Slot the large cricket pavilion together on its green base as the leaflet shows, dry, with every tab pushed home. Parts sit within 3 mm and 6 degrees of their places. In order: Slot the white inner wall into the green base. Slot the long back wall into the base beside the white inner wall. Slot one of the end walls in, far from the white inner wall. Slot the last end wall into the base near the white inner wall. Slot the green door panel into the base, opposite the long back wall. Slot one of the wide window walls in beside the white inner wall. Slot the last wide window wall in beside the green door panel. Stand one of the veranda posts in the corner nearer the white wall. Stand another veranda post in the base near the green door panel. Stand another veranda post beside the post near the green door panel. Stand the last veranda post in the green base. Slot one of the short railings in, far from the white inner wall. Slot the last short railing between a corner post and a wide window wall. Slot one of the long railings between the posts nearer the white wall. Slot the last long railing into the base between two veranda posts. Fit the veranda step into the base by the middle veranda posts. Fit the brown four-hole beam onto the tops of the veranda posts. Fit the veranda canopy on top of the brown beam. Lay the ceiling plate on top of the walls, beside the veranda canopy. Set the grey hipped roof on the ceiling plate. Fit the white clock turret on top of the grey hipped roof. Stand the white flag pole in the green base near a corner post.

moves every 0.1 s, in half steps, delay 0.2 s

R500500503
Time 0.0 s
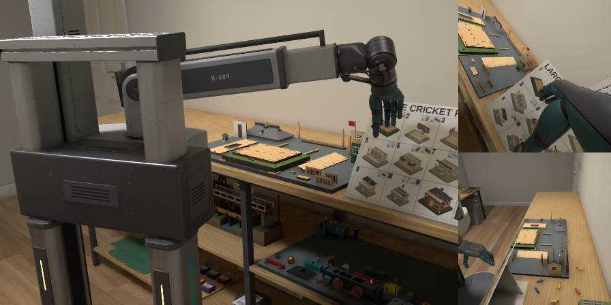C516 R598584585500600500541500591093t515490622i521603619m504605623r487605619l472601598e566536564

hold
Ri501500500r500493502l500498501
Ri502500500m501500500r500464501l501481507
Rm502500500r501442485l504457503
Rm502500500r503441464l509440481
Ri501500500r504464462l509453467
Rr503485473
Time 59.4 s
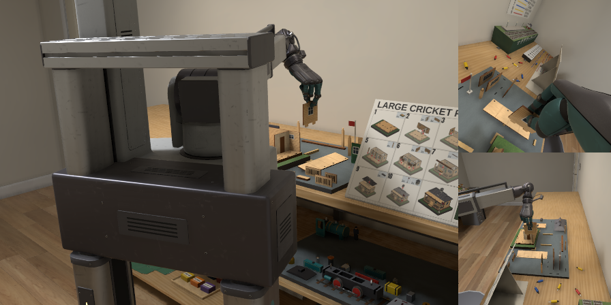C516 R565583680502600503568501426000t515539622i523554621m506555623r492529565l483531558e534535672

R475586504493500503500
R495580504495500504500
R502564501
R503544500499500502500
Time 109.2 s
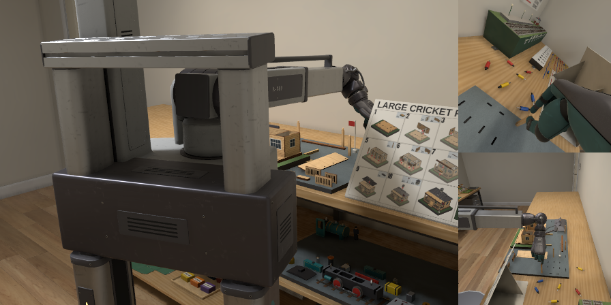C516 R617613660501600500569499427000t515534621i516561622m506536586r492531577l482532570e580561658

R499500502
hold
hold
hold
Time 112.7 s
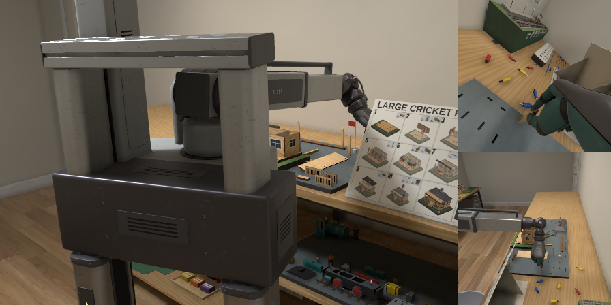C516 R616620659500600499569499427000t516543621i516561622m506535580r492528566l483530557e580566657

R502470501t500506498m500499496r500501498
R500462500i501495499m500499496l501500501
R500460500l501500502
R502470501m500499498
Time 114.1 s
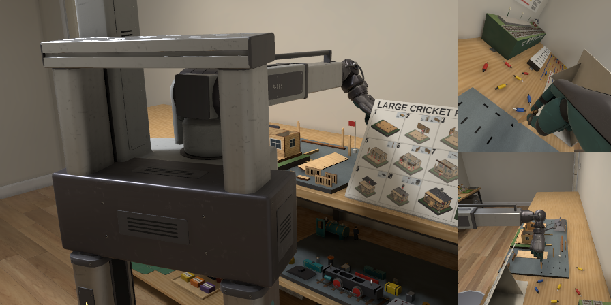C516 R616608659500600499569500427000t516542621i516561622m506533573r492529566l483531558e579557658

R497498505498500499500 B513545500
B514552500
B516558500
B517561500
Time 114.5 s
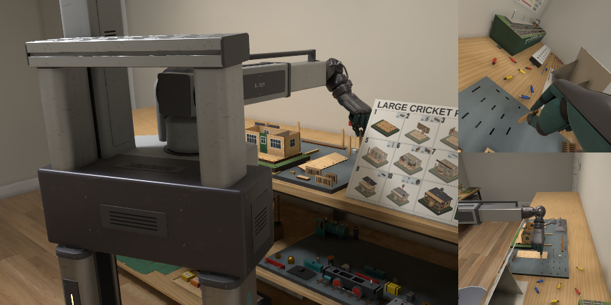C516 R603608670500600499569499427000t516542621i516561622m506533573r492529566l483531558e566557668

B518563500
B518562499
B516557499
B515553500
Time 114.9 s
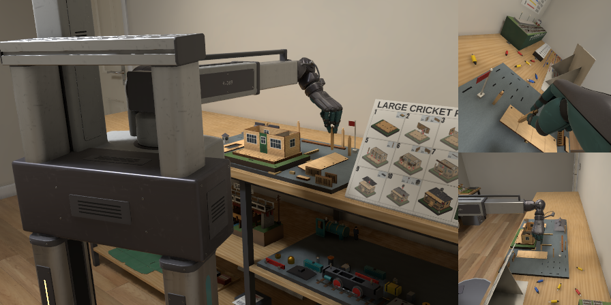C516 R582608688500600499569499427000t516542621i516561622m506533573r492529566l483531558e545557686

B513546500
B510537500
B507526500
B505515500
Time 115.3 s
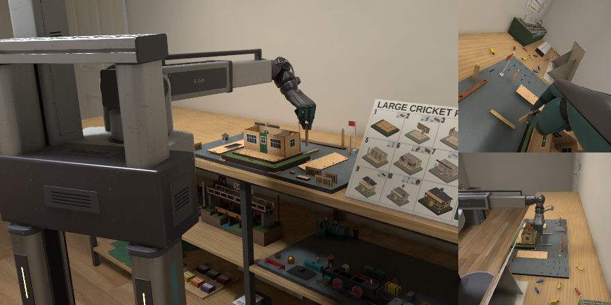C516 R564608704500600499569499427000t516542621i516561622m506533573r492529566l483531558e527557701

hold
hold
R501500498
hold
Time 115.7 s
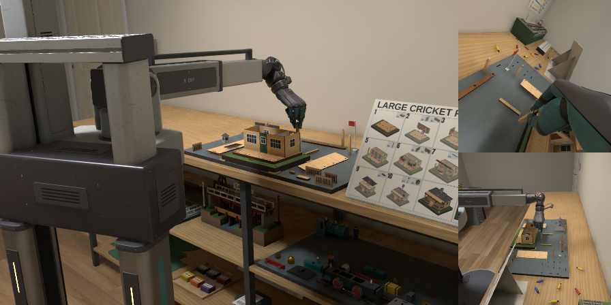C516 R558608709500600499569499427000t516542621i516561622m506533573r492529566l483531558e521557706

hold
hold
hold
R502488501
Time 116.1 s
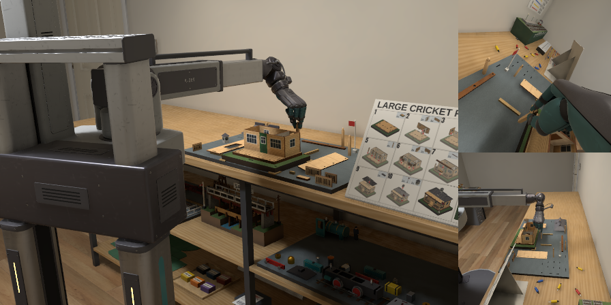C516 R558608708500600499569499427000t516542621i516561622m506533573r492529566l483531558e521557706

R500470500
R498444499
R496422492
R483424468
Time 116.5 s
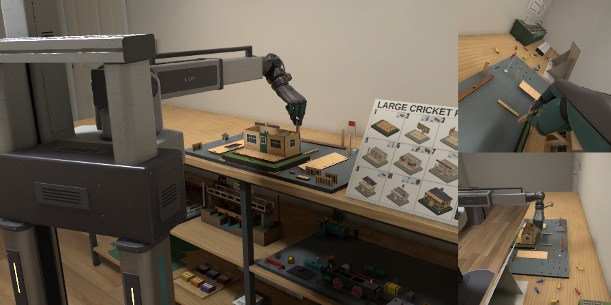C516 R558604708500600499569499427000t516542621i516561622m506533573r492529566l483531558e521554706

R467440443
R454464423500502500500
R447488412
R445500408
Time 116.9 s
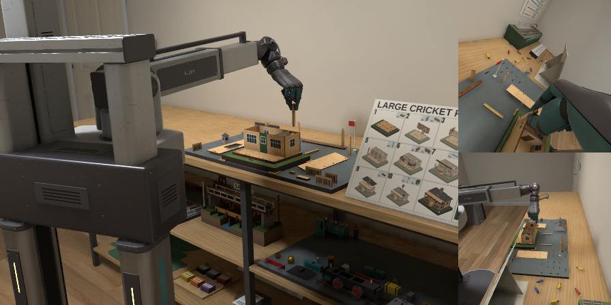C516 R553589699500600499569499427000t516542621i516561622m506533573r492529566l483531558e517541699

R447502409500502500500
R447506412
R449518413
R461546434
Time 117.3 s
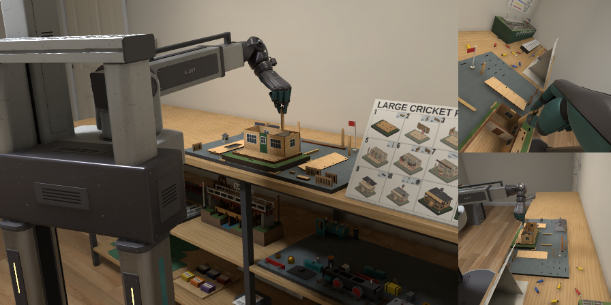C516 R541588679501600500568499426000t516542621i516561622m506533573r492529566l483531558e505540680

R477572459
R489574480498502499500
R498562496
R502544501
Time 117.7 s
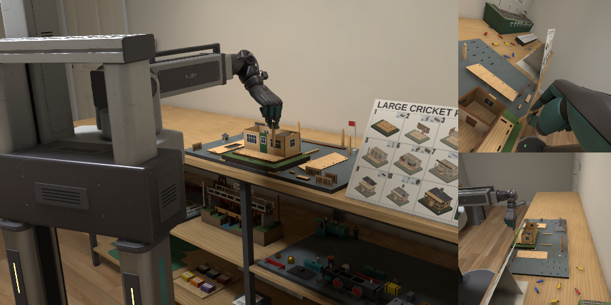C516 R533600666501600500568499426000t516542621i516561622m506533573r492529566l483531558e496548665

R502526501
R502512501
hold
hold
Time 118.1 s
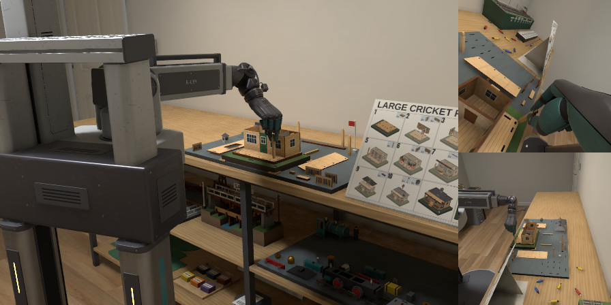C516 R533608666502600499567498426000t516542621i516561622m506533573r492529566l483531558e495556665

hold
R502502504
R503506510
R503506507500502500500
R502506504
hold
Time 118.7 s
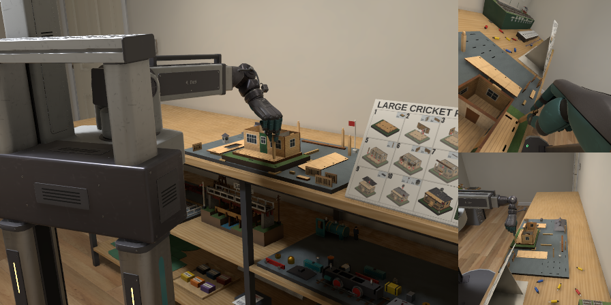C516 R533609667502600500567499426000t516542621i516561622m506533573r492529566l483531558e495557666

R502504501
R502506501
R502510501
R500510500
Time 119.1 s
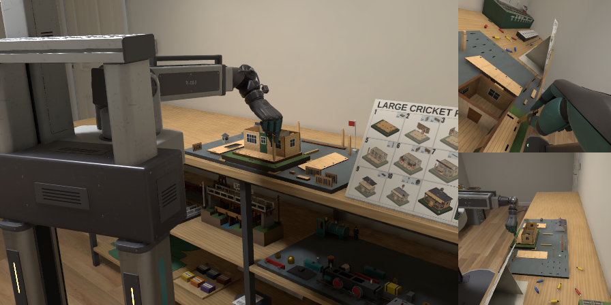C516 R533610667502600500566499425000t516542621i516561622m506533573r492529566l483531558e496557666

R500508500
R502508501
R502510501
hold
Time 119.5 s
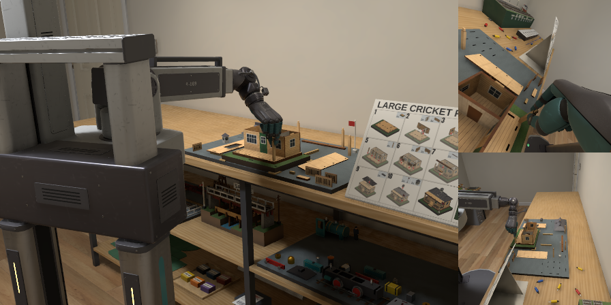C516 R533612667502600500566499425000t516542621i516561622m506533573r492529566l483531558e495559666

R502504501
hold
hold
Rt500504498i500498499m500500501r500500499l500500501
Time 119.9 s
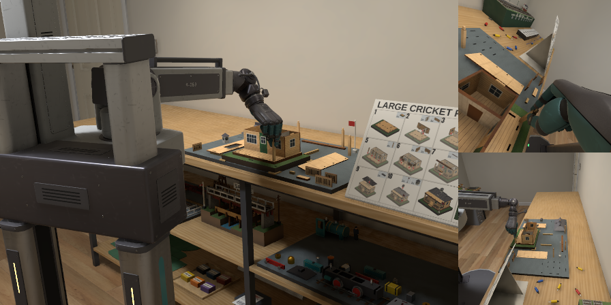C516 R533613667502600500566499425000t515542621i516561622m506533573r492529566l483531558e496560666

Rt500501500i500499500m500500501r500500499
Rt500499500i500499500m500500499r500500499l501500500
Rt500499500i500500501m500500499r499500500l501500500
Rt500499500i500501500r499500500
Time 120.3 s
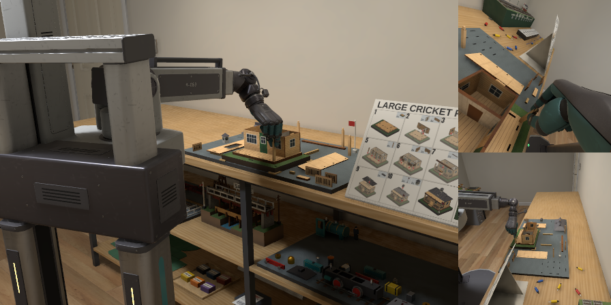C516 R533613667502600500566499425000t515542622i516563622m506533574r492529566l483531558e496560666

Rt500499500r500500499
Rt500496500i499504501r500500499
Rt500492500i499505500m500500505r500500503l500500502
Rt500492500i500503500m500502506r500501507l500501508
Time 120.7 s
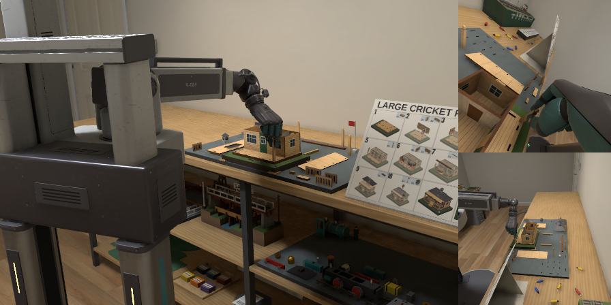C516 R533613667502600500566499425000t515540622i516563622m506533573r492529567l483531558e496560666

Rt500494500i500501500m500502510l499501506
R502496501i500498500r500502506
R502486501m500501506r500501503l500500505
R503472502m500501503r500501504l500501505
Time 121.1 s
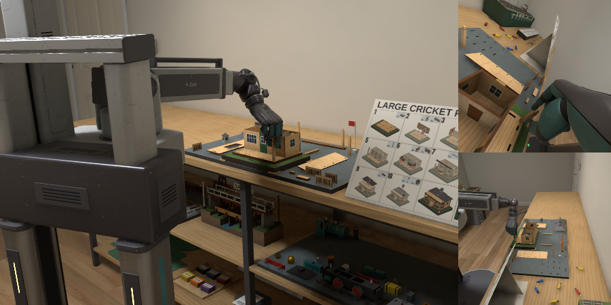C516 R533613667502600500566499425004t515532622i515567623m506535581r492530573l482532564e496560666

R514450508m500501503l500501505
R533444516
R562466527500498500500
R584492537
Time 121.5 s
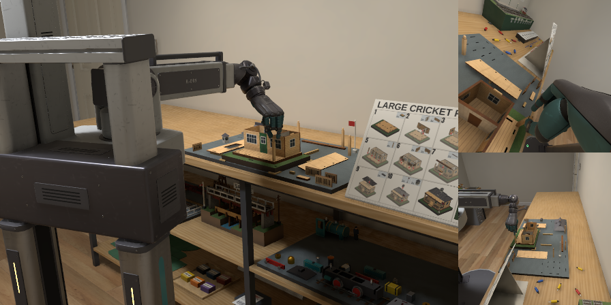C516 R535604668502600500566499425004t515531622i515565623m506536586r492531578l482532569e497555666

R593508541
R595514542500498500500
R594518540
R593518538
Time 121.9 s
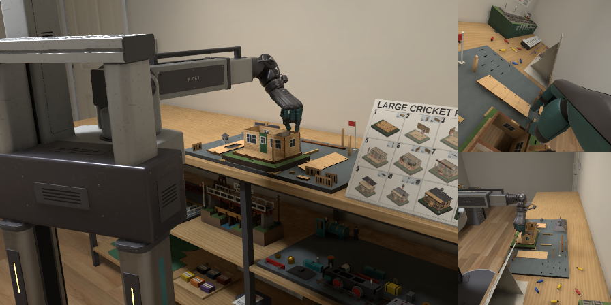C516 R553603675501600499567499426004t515531622i515565623m506536587r492531578l482532570e512552674

R594516540
R593516541500498500500
R592516540
R592516540
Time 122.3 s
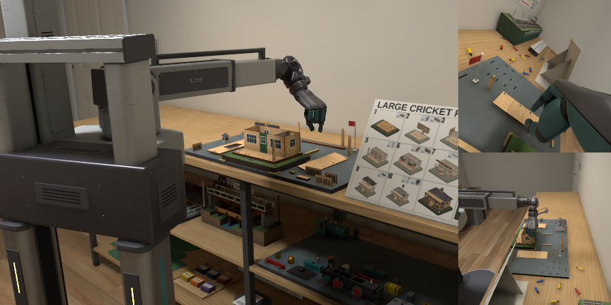C516 R574606684500600499568499426004t515531622i515565623m506536587r492531578l482532570e532554684

R590516539501498498500
R581516535
R565514529i500499500
R548514522
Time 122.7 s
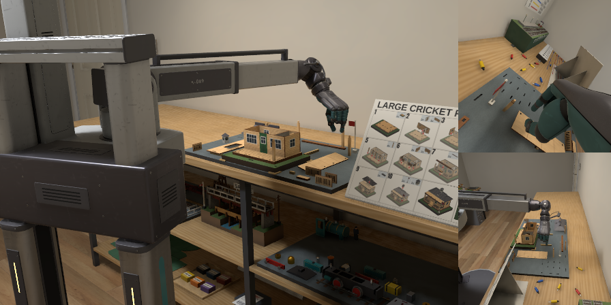C516 R594610692500600499568499427004t515531622i515565623m506536587r492531578l482532570e551557693

R526516511
R511514505
hold
R500502500
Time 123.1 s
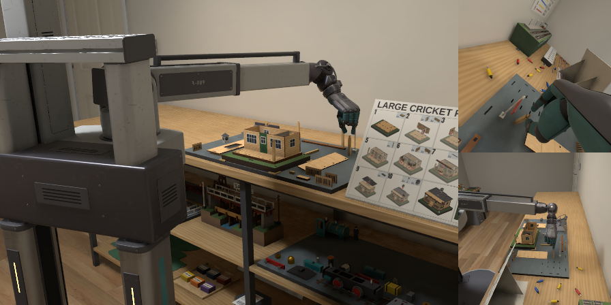C516 R603613696500600499569499427004t515531622i515564622m506536587r492531578l482532570e561560698

hold
hold
R501508498
R501518498t500501501i500498500
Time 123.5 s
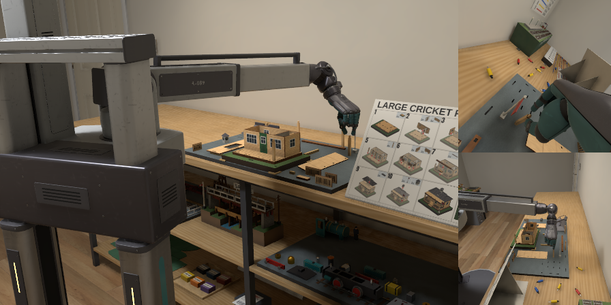C516 R603613696500600499569499427004t515531622i515564622m506536587r492531578l482532570e561561698

R501524498t500501500
R501524498499498502500t500506499i501494499m500500498r500500498l501500499
R501522498t500502500i500499500m500501500r499500500l500500501
R500516500500500500500t500503499i500497499m500501500l500500501
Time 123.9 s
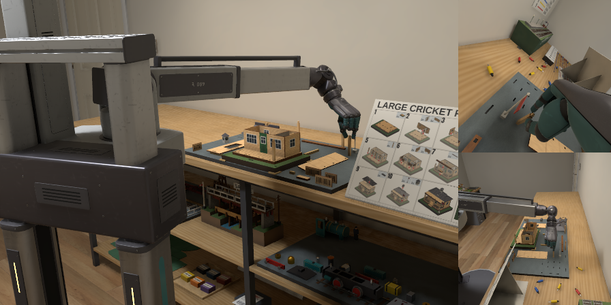C516 R603617695500600499569499427002t515532622i516562622m506536587r492531578l482532570e562564697

Rt500499500i500502500m500500501
hold
R500500500t500500501i499507501r500500499
Rt500503501i500502501
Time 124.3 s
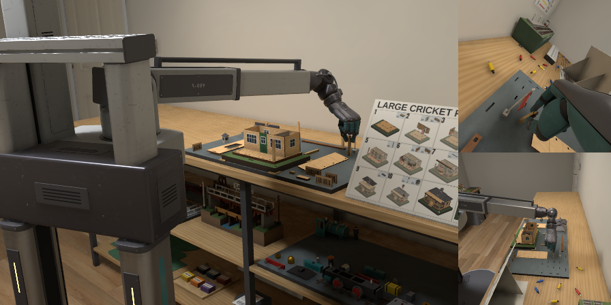C516 R603620695500600499569499428000t515535621i516560622m506537587r491531579l482532570e562567697

Ri500497500
Ri501493499
Rt500506498i500498500m500500499l501500500
Rt500501500i500499500m499500500
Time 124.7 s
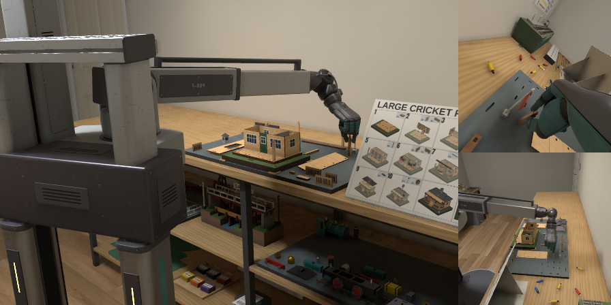C516 R603620695500600499569499428000t515537622i516561622m506536587r491531578l482532570e562567697

hold
Rt500503499i501493499m500500499
Rt501509496i502490497m501498496r501499496l501500497
Rt501512495i502488497l502499496
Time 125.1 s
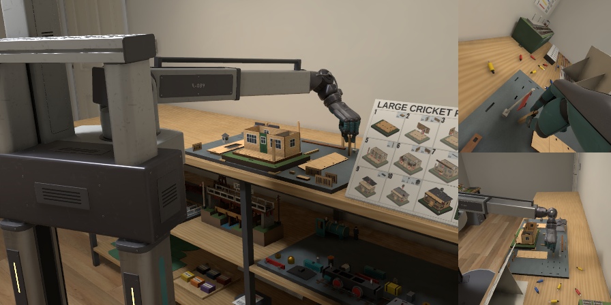C516 R603620695500600499569499428000t515538622i516560622m506536587r491531578l482532570e562567697

Rt501512495m500498496r500499496
Rm500498496r500499496l501499496
Rm500498496r500499496l501499496
Ri501491497m500499496r500499496l501499496
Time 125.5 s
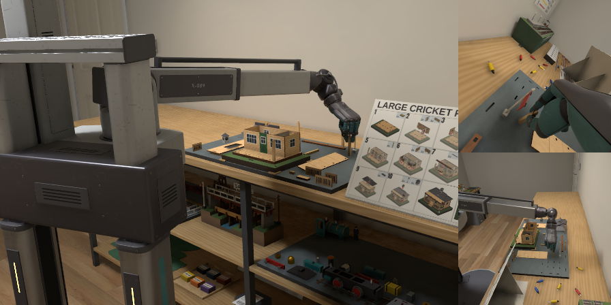C516 R603620695500600499569499428000t515539622i517557621m506535583r492530575l483531566e562567697

Rm500499496r500499496l501500496
Rt501511496i501492498m501499496r500499496
R500492503t501510496i501493498m501499496r500499496l500500498
R500484503t501509497i501494498m500499496r500499496l500500498
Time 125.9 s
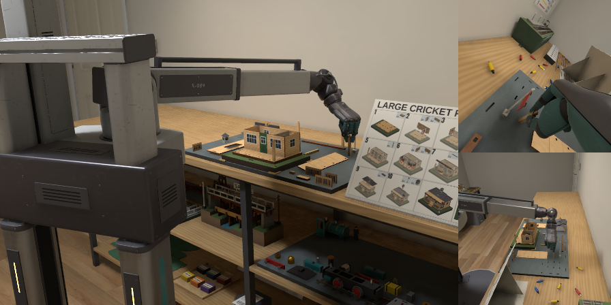C516 R603620695500600499569499428000t515538622i517556621m506533578r492529570l484530560e562567697

R500472500t501508497i501495498m500499496r500500496
R500458500m500500496l500501499
R500436500i501495499l501501500
R499416502t501507498r500501498l501501501
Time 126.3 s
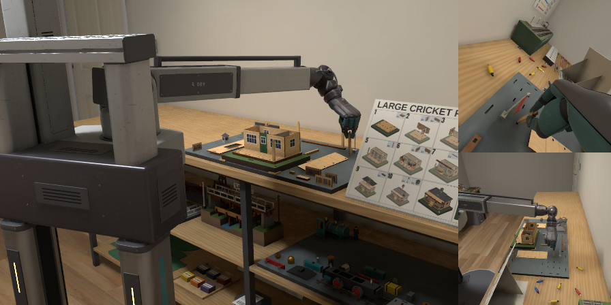C516 R603616695500600499569499428000t515538622i517557621m507532574r492528566l483530557e562564697

R493406500i500496499l501500502
R480408498m500500501
R451430490r499501499l500500502
R423456485l500500502
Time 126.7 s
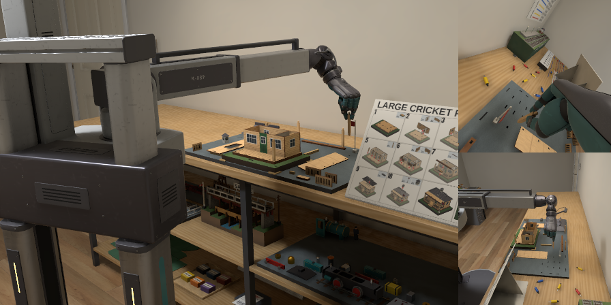C516 R602597695500600499569499428000t515538622i517557621m507533572r492529565l484531557e561549697

R405480482t501507497m500500501
R399494480
R398500477
R397502479
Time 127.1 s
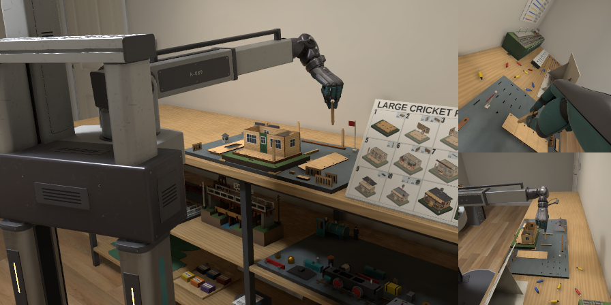C516 R585588692501600499569499428000t515538622i516557621m507532573r492530566l483531558e546540693

R399502480500500503500
R399502480
R397502479
R398502477
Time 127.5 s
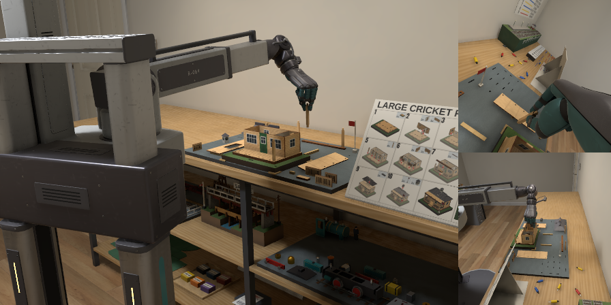C516 R562588687500600500569500428000t515538622i516557621m507532573r492530566l483531558e525540687

R399502480
R401504481
R402512480m500500501r500500499l501500502
R409524480
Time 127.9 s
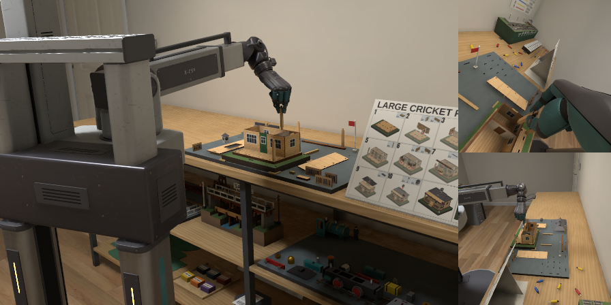C516 R540588682501600500569500428000t515538622i516557621m507532573r492530566l483531558e505540680

R434550486
R461574492500502503500
R484574498
R497560500
